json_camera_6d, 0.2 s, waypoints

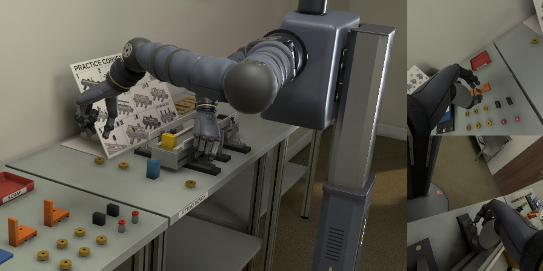R 11 69 1736, -17 91 38, 18 40 -90, 3, tips 18 33 107, 18 58 107, 6 45 64, -10 42 58, -21 41 52. L -240 -9 1357, -7 94 34, 94 18 -30, 21, tips 15 -28 125, 24 -65 125, 6 -64 125, -10 -40 66, -21 -39 60. Base. Camera 684, 7 -94 -33
{"right": {"position": [0.011, 0.069, 1.736], "rotation": [0.970, 0.082, 0.227, 0.176, 0.404, -0.898], "gripper": 0.003, "thumb": [0.018, 0.033, 0.107], "index": [0.018, 0.058, 0.107], "middle": [0.006, 0.045, 0.064], "ring": [-0.010, 0.042, 0.058], "little": [-0.021, 0.041, 0.052]}, "left": {"position": [-0.240, -0.009, 1.357], "rotation": [0.340, -0.294, 0.893, 0.938, 0.178, -0.299], "gripper": 0.021, "thumb": [0.015, -0.028, 0.125], "index": [0.024, -0.065, 0.125], "middle": [0.006, -0.064, 0.125], "ring": [-0.010, -0.040, 0.066], "little": [-0.021, -0.039, 0.060]}, "base": [0.000, 0.000, 0.000]}

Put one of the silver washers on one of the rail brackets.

{"right": {"position": [0.010, 0.078, 1.739], "rotation": [0.971, 0.079, 0.225, 0.176, 0.395, -0.902], "gripper": 0.000, "thumb": [0.018, 0.037, 0.105], "index": [0.019, 0.055, 0.106], "middle": [0.006, 0.045, 0.064], "ring": [-0.010, 0.042, 0.058], "little": [-0.021, 0.040, 0.053]}, "left": {"position": [-0.240, -0.009, 1.357], "rotation": [0.340, -0.297, 0.892, 0.938, 0.177, -0.299], "gripper": 0.021, "thumb": [0.015, -0.028, 0.125], "index": [0.023, -0.064, 0.125], "middle": [0.006, -0.063, 0.125], "ring": [-0.010, -0.041, 0.065], "little": [-0.021, -0.039, 0.060]}, "base": [0.000, 0.000, 0.000]}
